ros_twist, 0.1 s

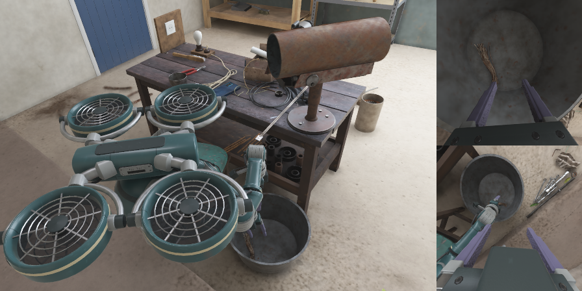R 348 2 533, 0 0 -100, 0 -100 0, 80. L 377 82 163, 24 -6 -97, 95 -17 24, 56. Camera 198 -719 1421, 3 77 -64, 99 -10 -8

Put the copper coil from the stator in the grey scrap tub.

right_twist: {linear: {x: 0.000, y: 0.000, z: 0.000}, angular: {x: 0.00, y: 0.00, z: 0.00}}
right_gripper: {position: 0.080}
left_twist: {linear: {x: 0.154, y: -0.047, z: 0.142}, angular: {x: -0.03, y: -0.25, z: 0.00}}
left_gripper: {position: 0.056}
